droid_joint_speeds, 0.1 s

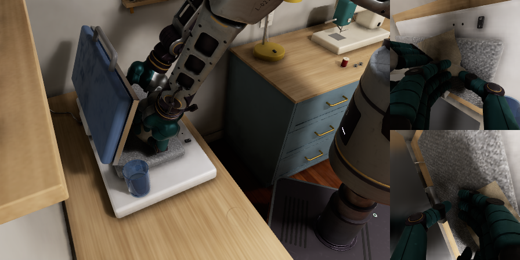R joints -17 74 -10 72 137 -4 31, 973 113 901, 54 22 -81, -75 -30 -58, 18, tips 0 -25 231, 37 21 235, 0 21 234, -37 22 234. L joints 18 53 6 101 -24 -2 -42, 826 211 905, 47 -28 -84, -57 63 -53, 20, tips 0 25 232, 37 -23 235, 0 -23 234, -37 -23 234. Torso joints 229. Camera 441 861 1625, 23 -69 -69, -95 -31 -1

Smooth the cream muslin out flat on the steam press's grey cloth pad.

[-0.23, 0.16, -0.33, -0.22, 0.23, -0.15, 0.47, 0.90, 0.000, 0.000, 0.000, 0.000, 0.000, 0.000, 0.000, 0.000, 0.000, 0.000, 0.000, 0.000, 0.00, 0.00, 0.00, 0.00, 0.00, 0.00, 0.00, 0.87, 0.000, 0.000, 0.000, 0.000, 0.000, 0.000, 0.000, 0.000, 0.000, 0.000, 0.000, 0.000, 0.000]
